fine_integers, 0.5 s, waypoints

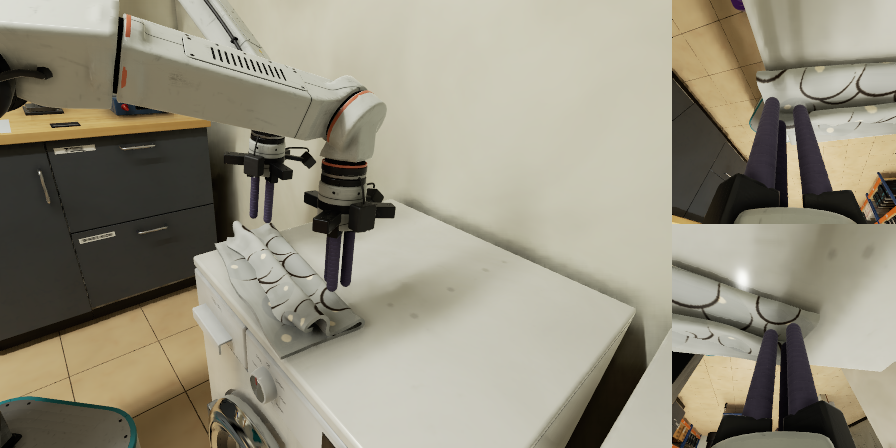R 750 55 75, 0 -11 -99, 97 25 -3, 14. L 578 263 75, -9 0 -100, 69 -72 -6, 21. Camera 777 -424 406, -6 90 -44, 99 10 6
75004,5468,7486,18760,24330,-1293,1446,57753,26311,7543,-28772,-11662,1212,2145

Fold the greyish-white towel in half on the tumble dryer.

75010,5538,5172,18650,24370,-1455,1446,57969,26399,5283,-28677,-11735,1299,2145
